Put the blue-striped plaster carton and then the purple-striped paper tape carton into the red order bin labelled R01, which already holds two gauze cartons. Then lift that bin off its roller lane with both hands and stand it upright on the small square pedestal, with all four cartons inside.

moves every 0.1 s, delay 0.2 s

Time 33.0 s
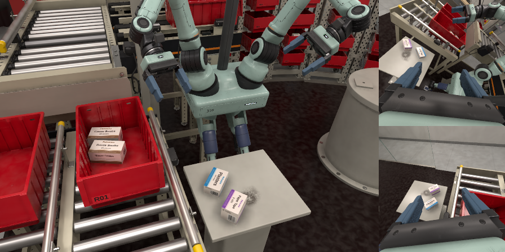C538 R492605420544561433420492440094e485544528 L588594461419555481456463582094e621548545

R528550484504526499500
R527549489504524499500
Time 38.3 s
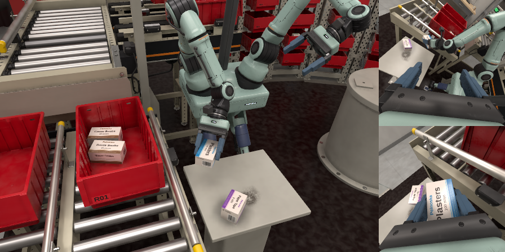C538 R514656414476567430406501533062e496559482 L588594461419555481456463582094e621548545

R453443498497488501500
R449448495498487501500
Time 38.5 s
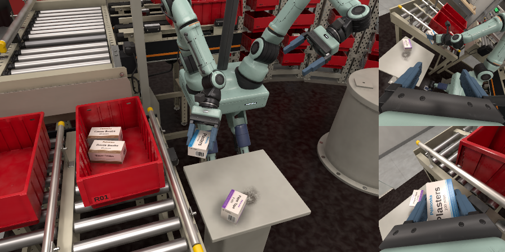C538 R508646414479565427404501528062e490553493 L588594461419555481456463582094e621548545

R445454491499486501500
R443461489500485501500
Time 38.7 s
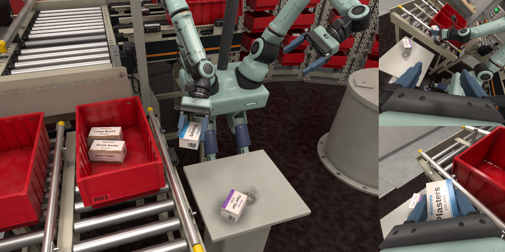C538 R500637414484564425402500522062e485549504 L588594461419555481456463582094e621548545

R450471488500487501500
R459480489500489500500
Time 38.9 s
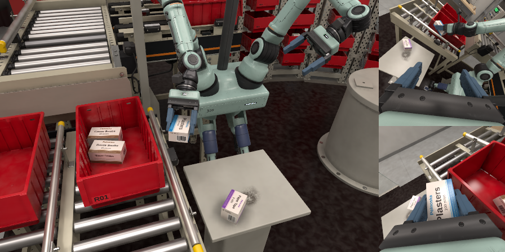C538 R492630413489564424401500514062e483547513 L588594461419555481456463582094e621548545

R468486489500492500500e512497497
R472490490500493500500e514497491
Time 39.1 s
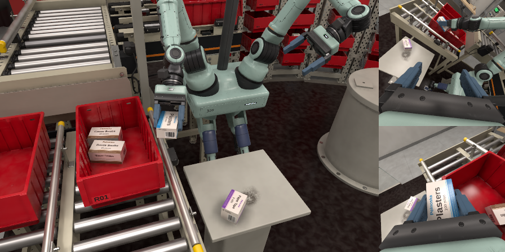C538 R483626411494564423400500507062e482546517 L588594461419555481456463582094e621548545

R470492489501493501500
R460495485502490501500
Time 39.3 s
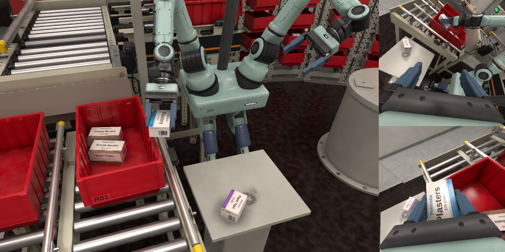C538 R479624409498563423400500502062e483546518 L588594461419555481456463582094e621548545

R448497480504487500500
R439505477505485500500
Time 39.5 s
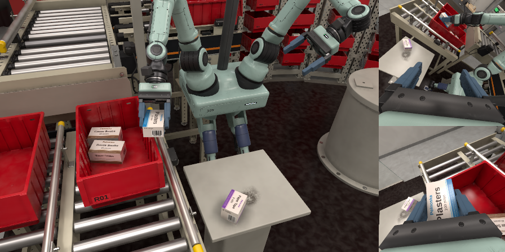C538 R474623407501564423400499499062e485545516 L588594461419555481456463582094e621548545

R437513475505485500500
R442526476504487500500
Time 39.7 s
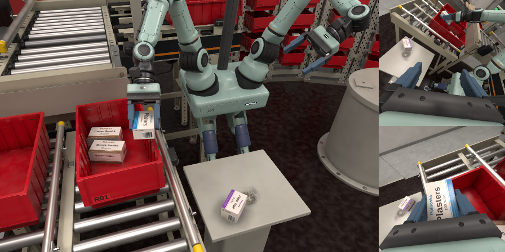C538 R466622404506565425400499491062e484546512 L588594461419555481456463582094e621548545

R450536478503489501500
R461546481502492501500
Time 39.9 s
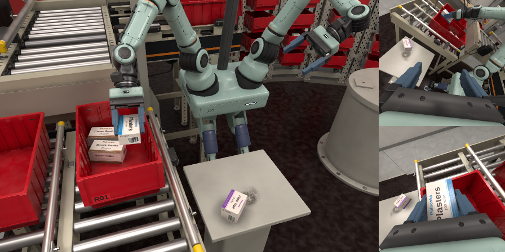C538 R456624400513568427402500483062e480550505 L588594461419555481456463582094e621548545

R470552484
R479557486501497500500
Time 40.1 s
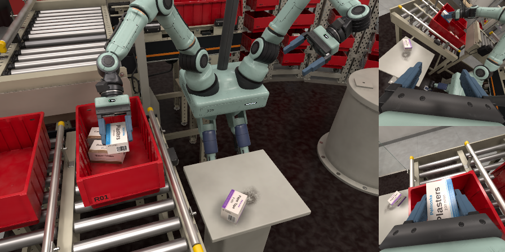C538 R448630396517569430403500477062e474556498 L588594461419555481456463582094e621548545

R484559488500499500500
R489558490
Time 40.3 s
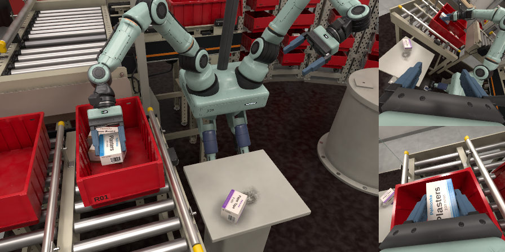C538 R444638394519570431403500474062e469561492 L588594461419555481456463582094e621548545

R491555492
R495548494
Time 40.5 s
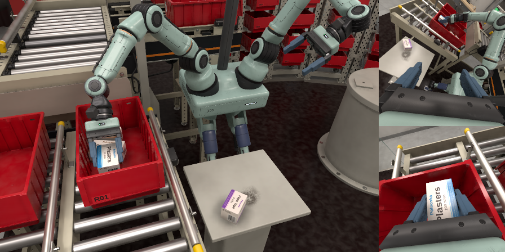C538 R441648392519570431404500473062e466567488 L588594461419555481456463582094e621548545

R496541496
R498535497
